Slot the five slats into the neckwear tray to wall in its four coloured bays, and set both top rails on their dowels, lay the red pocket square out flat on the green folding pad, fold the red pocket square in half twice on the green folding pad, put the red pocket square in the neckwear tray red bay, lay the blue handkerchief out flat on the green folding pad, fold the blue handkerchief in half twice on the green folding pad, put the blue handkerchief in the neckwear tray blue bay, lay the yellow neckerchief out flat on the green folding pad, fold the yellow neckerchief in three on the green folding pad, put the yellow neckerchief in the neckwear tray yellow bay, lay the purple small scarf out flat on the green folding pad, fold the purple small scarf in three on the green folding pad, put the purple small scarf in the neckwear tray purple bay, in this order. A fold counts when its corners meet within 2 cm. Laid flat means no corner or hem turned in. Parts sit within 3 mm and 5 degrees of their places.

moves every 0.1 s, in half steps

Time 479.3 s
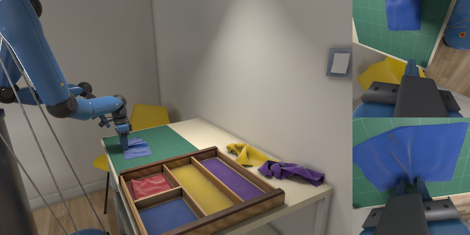C518 R428623516501600500540499408030e399546444 L400607554535592515415538463000e317541498

R504500501
R507498504
R510496504
R514496505500502503500
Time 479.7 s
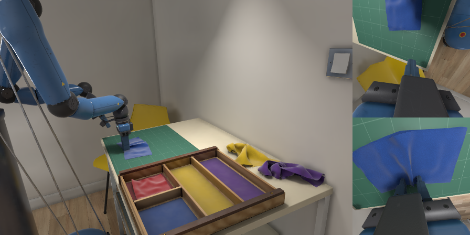C518 R429623517500600500540499408030e400545445 L400607554535592515415538463000e317541498

R516498506
R517498508500500500500
R517498508
R517498510
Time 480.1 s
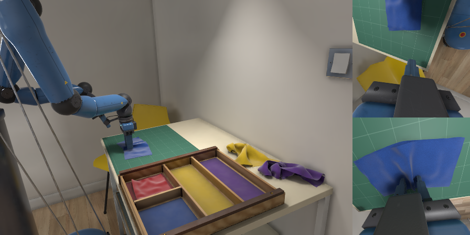C518 R433623519500600500540500408030e402544448 L400607554535592515415538463000e317541498

R517500508
R516502506
R512502505
R507502504
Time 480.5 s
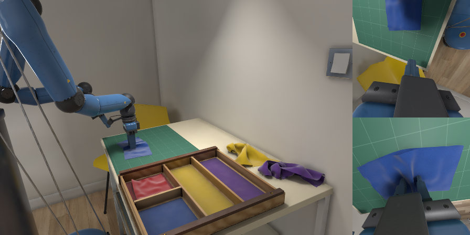C518 R436623520500600500540500408030e404543450 L400607554535592515415538463000e317541498

R506502503
R504502501
R501502501
hold
hold
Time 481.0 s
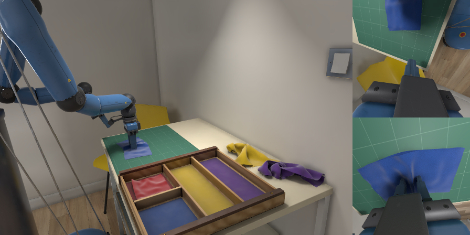C518 R437624521500600500540500408030e404543451 L400607554535592515415538463000e317541498

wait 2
R500500500500500500490
R501502499500500500490
R501500499500500500490
hold
R500500500500500500490
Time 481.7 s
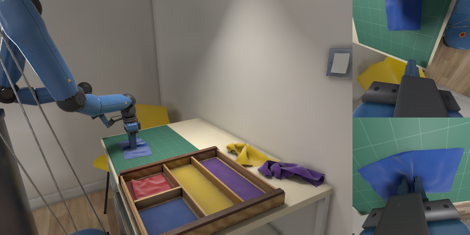C518 R437624520500600500540500408020e404543451 L400607554535592515415538463000e317541498

hold
hold
R499500499500500500510
hold
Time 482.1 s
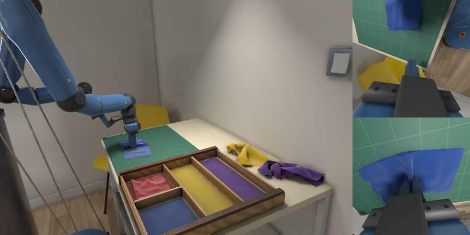C518 R437624520500600500540500408012e404543451 L400607554535592515415538463000e317541498

hold
hold
hold
hold
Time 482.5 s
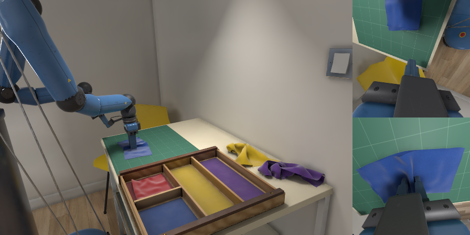C518 R437624520500600500540500408022e404543451 L400607554535592515415538463000e317541498

R500502500
R500504500
R500506500
R500508500
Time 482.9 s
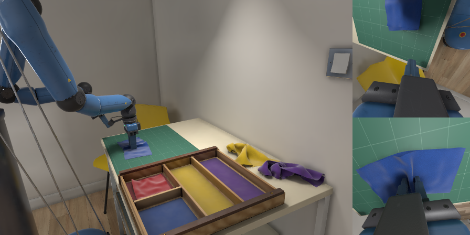C518 R437624520500600500540500408022e404543451 L400607554535592515415538463000e317541498

hold
hold
R500506500
hold
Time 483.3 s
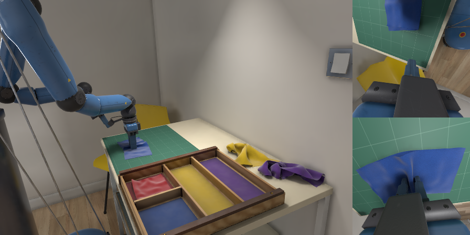C518 R437624520500600500540500408022e404543451 L400607554535592515415538463000e317541498

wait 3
R500506500500500500495
hold
R500506500500500500495
hold
hold
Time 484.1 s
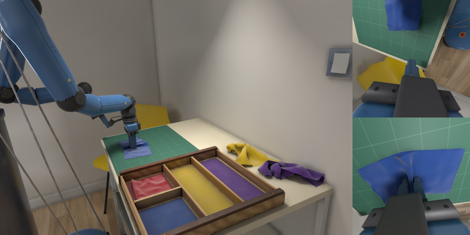C518 R437624521500600500540500408017e404543452 L400607554535592515415538463000e317541498

hold
R500508497500500500494
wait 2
R499506499
R499506499499500501496
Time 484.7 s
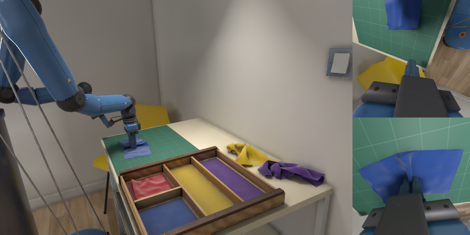C518 R437624521500600500540500408012e404543451 L400607554535592515415538463000e317541498

hold
R500508497500500500494
R500508497500500500494
R500506497500500500495
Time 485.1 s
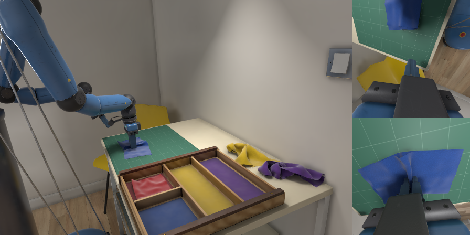C518 R437624521500600500540500408010e405543452 L400606554535592515415538463000e317541498

hold
hold
R500508497
hold
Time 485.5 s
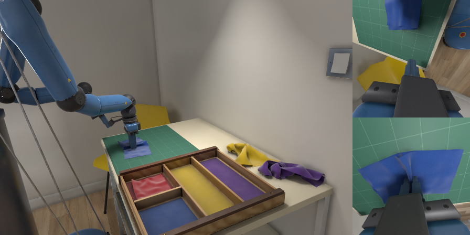C518 R437624521500600500540500408010e404543451 L400606554535592515415538463000e317541498

hold
R500502500
R499504499
hold
R500502497
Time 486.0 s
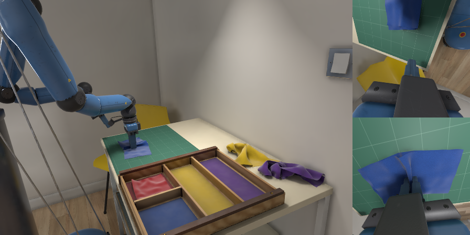C518 R437624521500600500540500408010e404543451 L400607554535592515415538463000e317541498

hold
R499500499
hold
hold
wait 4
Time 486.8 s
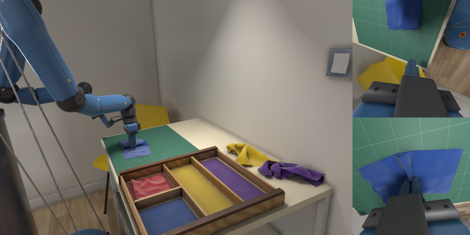C518 R437624520500600500540500408010e404543451 L400607554535592515415538463000e317541498

R500498500
hold
R500496500
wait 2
R500498500
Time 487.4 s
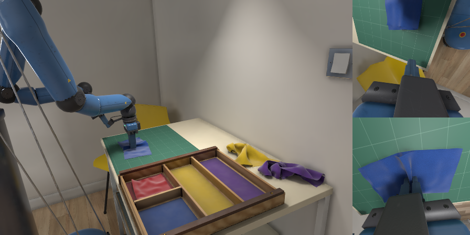C518 R437624520500600500540500408010e404543451 L400607554535592515415538463000e317541498

R500496500
hold
hold
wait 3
R501494501
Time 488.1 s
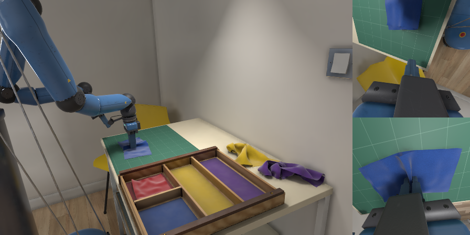C518 R437623520500600500540500408010e404543451 L400607554535592515415538463000e317541498

R501488501
R500484500
R500480500
R500476500
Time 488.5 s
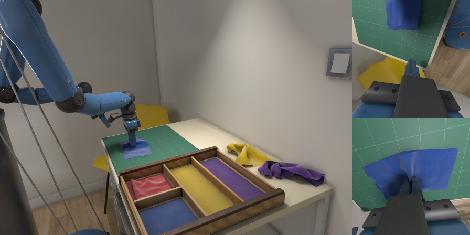C518 R437620521500600500540500408010e404543450 L400607554535592515415538463000e317541498

R500474500
R501472501
R501468501
R500464503
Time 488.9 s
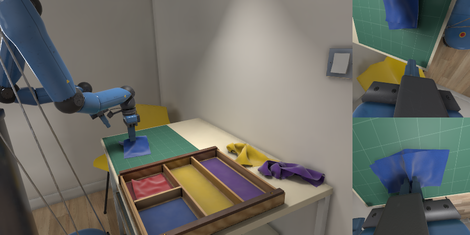C518 R437613521500600500540500408010e403544449 L400607554535592515415538463000e317541498

R499462501
R500462500
R501462501
R501460501
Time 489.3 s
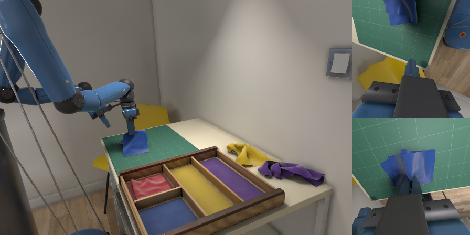C518 R437605521500600500540500408010e403544449 L400607554535592515415538463000e317541498

R501462501
R501468501
R501472501
R500478500
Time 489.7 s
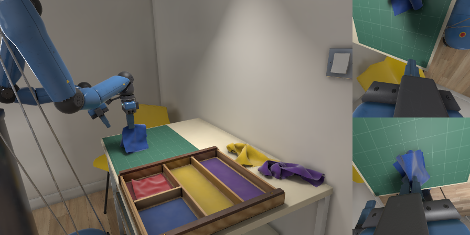C518 R438598522500600500540500408010e403544449 L400607554535592515415538463000e317541498

R500484500
hold
hold
hold
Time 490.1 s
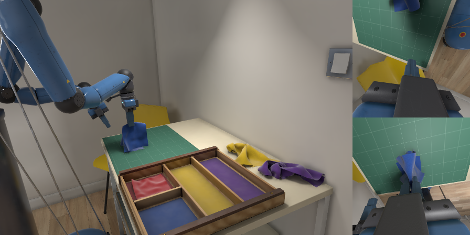C518 R438596522500600500540500408010e404544450 L400607554535592515415538463000e317541498

hold
hold
hold
hold
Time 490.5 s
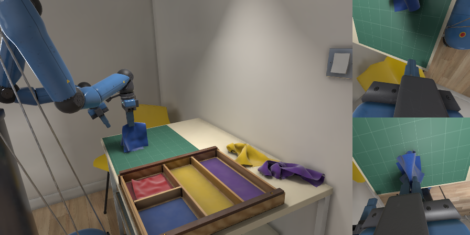C518 R438596522500600500540500408010e404544450 L400607554535592515415538463000e317541498

hold
L510502495494500500500
R500498500501500501500 L524504489487500499500
R500498500503500503500 L536506484480500498500
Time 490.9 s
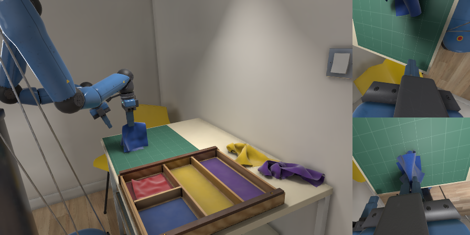C518 R438595522500600500540501408010e404544449 L403607553535593511415537461000e319542499

R500500500506500503500 L543506480476500497500
R500500500506500503500 L551506476473500497500
R500500500506500503500 L555506475470500497500
R500500500506500503500 L554510473470500500500
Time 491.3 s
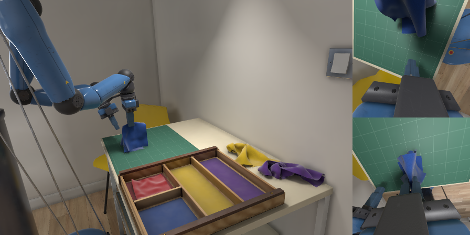C518 R438596522497600505540506408010e403544448 L415609547537592490416528453000e327546506

R500500500506500503500 L554514471470500503500
R500500500506500503500 L554520465472500507500
R500500500506500503500 L552524464472500510500
R500500500506500503500 L551528462472500513500
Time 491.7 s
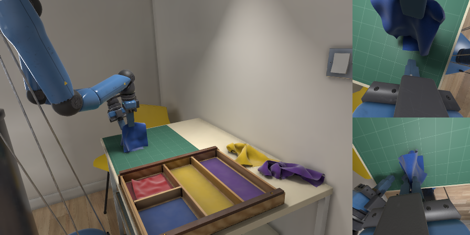C518 R438596522495599510540511409010e403545446 L427614540531590470415512449000e339549515

R500500500506500503500 L549528464475500515500
R500498500506500503500 L541524470481500512500
R500498500506500503500 L530518476486500506500
R499500499506500503500 L517514481
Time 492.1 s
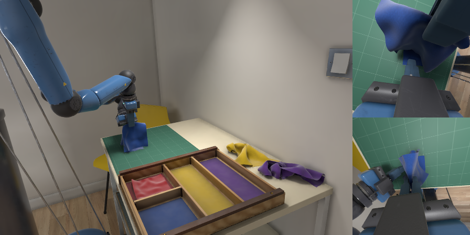C518 R438596522494599513539515409010e403545444 L435619534524588459415499448000e351549522

R497500500506500503500 L509510487499500501500
R499498499506500503500 L505506488
R500498500504500501500 L504506490
R500500500504500501500 L504506493
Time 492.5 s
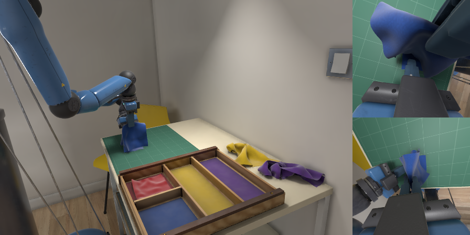C518 R438595522492598517539519410010e402546443 L436621531523588458415498448000e353549523

L503504494
hold
hold
hold
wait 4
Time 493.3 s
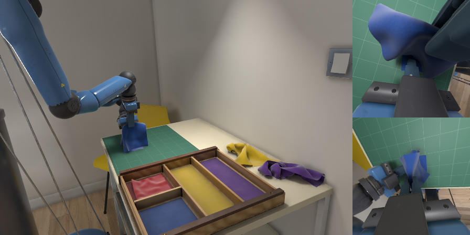C518 R438596522492598518539520410010e402546442 L437622530524588458415498448000e353549523

L500500500
L500502500
L500504500
L500504500
L500504500
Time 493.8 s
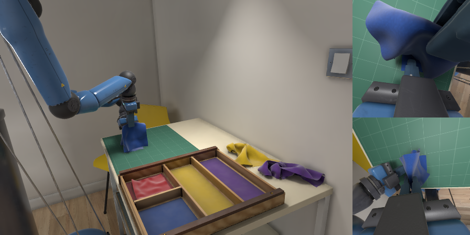C518 R438596522492598518539520410010e402546442 L436622530523588458415498448000e353549523

L500504500
L500504500
L500504500
hold
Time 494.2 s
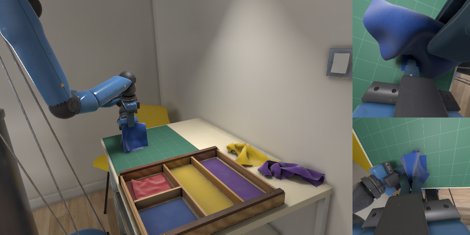C518 R438596522492598518539520410010e402546442 L436623530524588458414498448000e353549523

hold
hold
R500502503 L499504504
R499506504 L496504510500502500500
R497508506 L494504516
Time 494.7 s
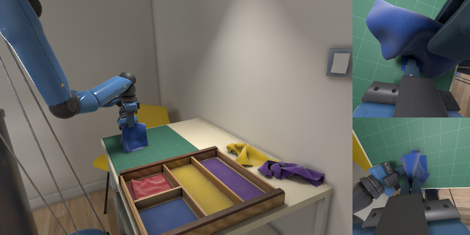C518 R437596522492598518539520410010e402546442 L436623531524588458414498449000e353549523

R496510507 L492504520500502500500
R496510510499500499500 L491504522500504500500
R495512512 L493504523
R495512512 L493504526501502501500
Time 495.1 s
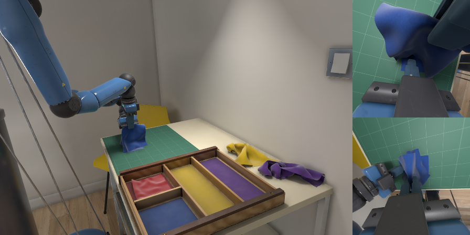C518 R436599524492598518539519410010e402545444 L435623535523587457413499450000e354549524

R495512512499500499500 L493506526501504501500
R495510514 L493504523
R494510513 L493504523501502501500
R495508512 L493506526500502500500
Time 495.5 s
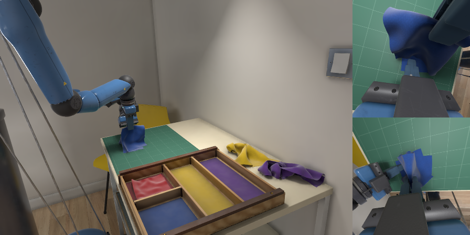C518 R435601526493598517539518410010e403545446 L434623540522587457412499452000e356548526

R496508513497500500500 L493506526500504500500
R495510514 L493506526
R495512514499498499500 L493504526501502501500
R496512513499500499500 L494504527501502501500
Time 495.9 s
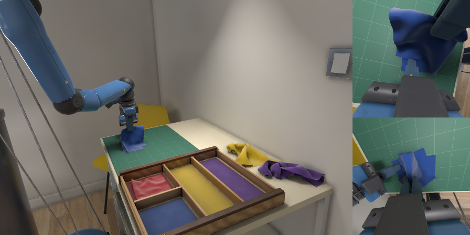C518 R434604529493599516540517410010e403544448 L433623546521587456411499454000e358548528

R495510512499500499500 L494504527
R495510512499500499500 L494504524501504501500
R495512512497500500500 L493504523
R496510510 L494504522
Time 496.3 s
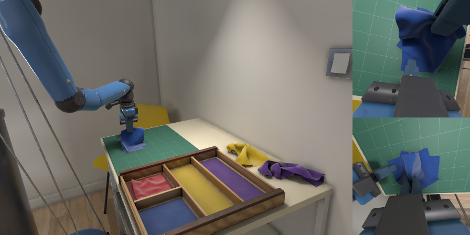C518 R433606532494599514540516410010e404543451 L432623551520587456410499456000e360547530

R498508509499500499500 L495504520500502500500
R497506506 L497504516
R496504504 L496504510
R499502501
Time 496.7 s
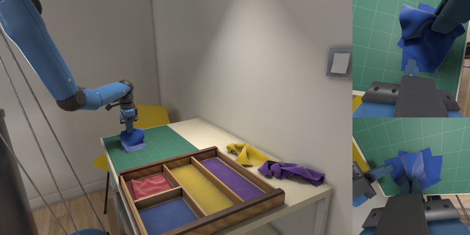C518 R432608533494599513540514409010e404542453 L431623554520587455410499457000e361547532

L497504503
hold
hold
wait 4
R497504503497500500500 L499504504
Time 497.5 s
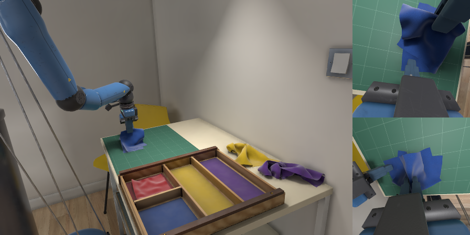C518 R432608533494599513540514409010e404543452 L431623555520587455410499457000e361547532

R495508506 L496506507500502503500
R493510507497500497500 L495506512
R492512509497500497500 L494506513501502501500
R491514510496500499500 L491506513
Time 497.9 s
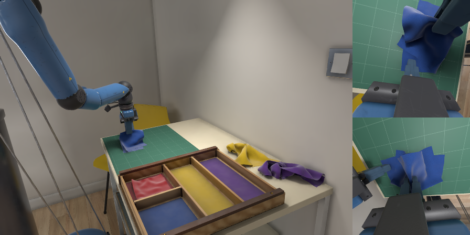C518 R431610534495599511540512409010e404542455 L430623556519587455409498458000e362547533

R491516510496500499500 L489506515501502501500
R490516508496500499500 L491506516
R488516508496500499500 L491506516501502501500
R488516508496500499500 L491506516501504501500
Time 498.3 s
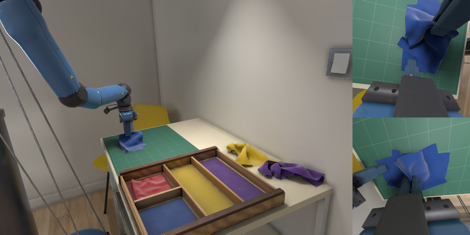C518 R429613536496600508540509409010e404540458 L429623559518588455409498459000e362546535

R489518506497500497500 L491506516
R489518506497502497500 L489506515500504503500
R489516506496500499500 L489506515
R487516505494500497500 L489506515501502501500
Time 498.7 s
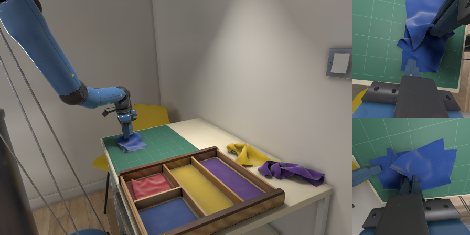C518 R426617537498600504540505408010e403539461 L427623563516588455408498462000e363546537

R489518503494500497500 L488506513501504501500
R492516503496500499500 L489506512
R494514503496500499500 L491506510500502500500
R496512502 L492506509
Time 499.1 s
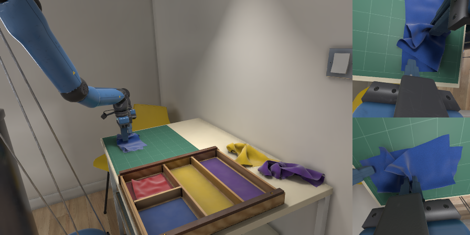C518 R424621538499600500540501408010e403537465 L426623565516588455407498464000e364546538

R497508503499500499500 L493504507
hold
hold
hold
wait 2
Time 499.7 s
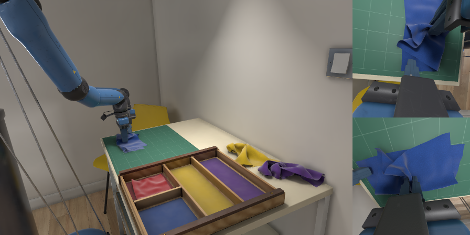C518 R423622538500600500540500408010e403536466 L425623566516588455407498464000e364546538

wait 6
R500502503500500500514
R500502503500500500512
R500500500
hold
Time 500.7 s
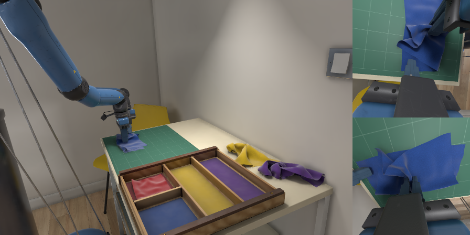C518 R424622538500600500540500408010e403536466 L425623566516588455407498464000e364546538

R500500500
hold
hold
hold
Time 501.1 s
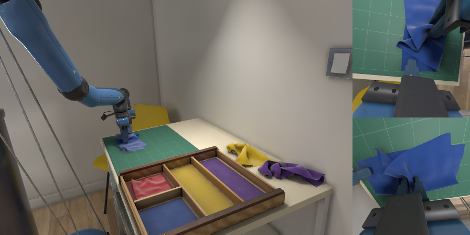C518 R423622538500600500540500408022e403536466 L425623566516588455407498464000e364546538

R500494500 L500502500
R500486500 L500498500
R500478500 L500492500
R501472499 L500486500
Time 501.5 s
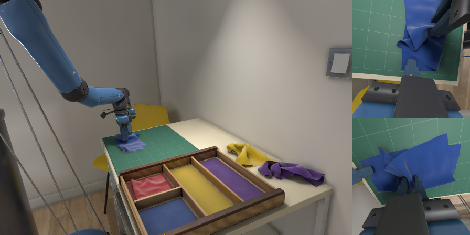C518 R424619538500600500540500408022e403537465 L425622566515588455407498464000e363546538

R504470496 L500484500501500501500
R507472493 L501482499504500501500
R518476486 L504484498507498501500
R529480480499500499478 L506486500509498502500
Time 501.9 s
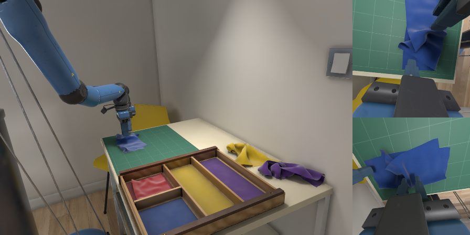C518 R427613536500600500540500408022e403539462 L425618566515590458407498463000e362546536

R538486476 L508488500510498504500
R543490474 L511486499512498505500
R546494477 L511488499514498505500
R546498479 L510490498514498505500
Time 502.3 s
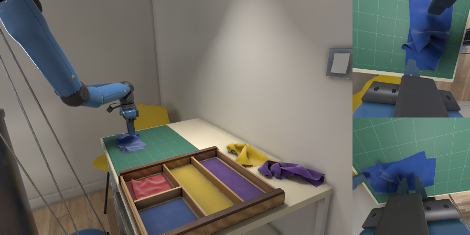C518 R435611531500600499540499408022e405540458 L428616566512593466408499462000e361547533

R547502484 L510490498514498505500
R549504488 L511488499514498505500
R543506491 L510490501513498504500
R536504493 L507492501510498504500
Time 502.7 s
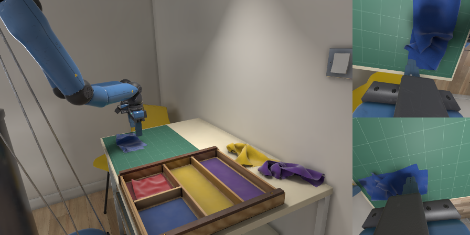C518 R446612528500600499540499408000e409539459 L430613566509597478408500460000e361547531

R527502494 L506492500509498502500
R520502496
L501498499503500500500
hold
